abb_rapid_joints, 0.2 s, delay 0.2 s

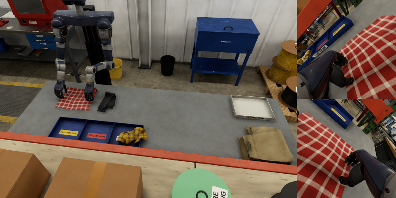R joints 25 23 -53 96 -1 -77 32, 522 -106 22, 2 0 -100, 100 -3 2, 51, tips 15 14 124, 21 80 126, 4 80 125, -12 80 121, -27 82 109. L joints 0 17 -13 95 -4 -74 12, 531 129 19, 1 0 -100, -100 2 -1, 51, tips 15 -14 125, 21 -80 126, 4 -80 126, -13 -80 122, -27 -82 110. Torso joints 592. Base. Camera 1684 790 1183, -71 -9 -70, -11 99 -2
T_ROB_R: MoveAbsJ [24.9,23.2,-52.7,95.6,-1.3,-77.0,32.4], vmax, fine, tool0;
T_ROB_R: g_MoveTo 50.6;
T_ROB_R: Set_thumb [15.0,14.0,124.2];
T_ROB_R: Set_index [20.8,79.5,125.6];
T_ROB_R: Set_middle [3.9,79.6,125.0];
T_ROB_R: Set_ring [-12.5,79.8,121.3];
T_ROB_R: Set_little [-27.2,81.5,108.9];
T_ROB_L: MoveAbsJ [-0.3,16.8,-12.9,94.6,-4.1,-73.9,12.4], vmax, fine, tool0;
T_ROB_L: g_MoveTo 50.7;
T_ROB_L: Set_thumb [15.0,-14.1,124.6];
T_ROB_L: Set_index [20.6,-79.8,125.6];
T_ROB_L: Set_middle [4.2,-79.7,125.5];
T_ROB_L: Set_ring [-12.8,-80.0,121.7];
T_ROB_L: Set_little [-27.4,-81.7,109.7];
Set_torso [592.1];
Set_base [0.0,0.0,0.0];

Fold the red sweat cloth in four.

T_ROB_R: MoveAbsJ [25.1,22.0,-53.0,94.6,-2.1,-75.3,32.4], vmax, fine, tool0;
T_ROB_R: g_MoveTo 50.3;
T_ROB_R: Set_thumb [15.0,13.5,123.7];
T_ROB_R: Set_index [20.8,79.8,124.7];
T_ROB_R: Set_middle [4.0,80.3,124.5];
T_ROB_R: Set_ring [-12.6,79.5,121.1];
T_ROB_R: Set_little [-27.2,81.7,108.9];
T_ROB_L: MoveAbsJ [-0.3,15.8,-13.0,93.8,-4.5,-72.2,12.7], vmax, fine, tool0;
T_ROB_L: g_MoveTo 50.5;
T_ROB_L: Set_thumb [15.0,-14.4,124.6];
T_ROB_L: Set_index [20.6,-79.6,125.6];
T_ROB_L: Set_middle [4.2,-79.7,125.6];
T_ROB_L: Set_ring [-12.8,-79.4,121.6];
T_ROB_L: Set_little [-27.3,-81.7,109.7];
Set_base [-0.1,0.2,0.0];
